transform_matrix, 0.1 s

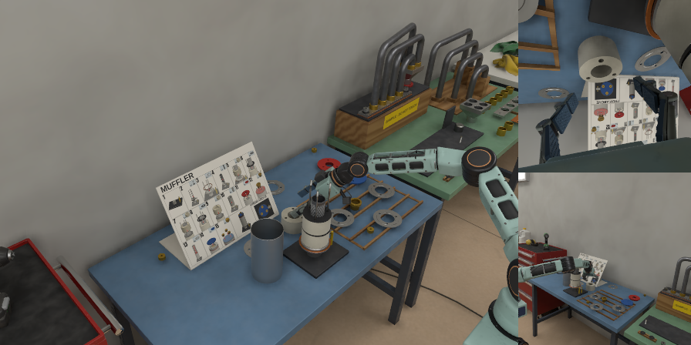R 787 9 112, 60 34 -73, -50 87 -1, 109. Base. Camera -68 1009 1144, 60 -57 -57, -69 -73 0
matrix: -0.628 -0.496 0.599 0.787 -0.365 0.868 0.337 0.009 -0.687 -0.007 -0.726 0.112; gripper: 0.109
base: 0.000 0.000 0.000

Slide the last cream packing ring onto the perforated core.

matrix: -0.629 -0.497 0.598 0.790 -0.365 0.868 0.336 0.012 -0.686 -0.007 -0.727 0.098
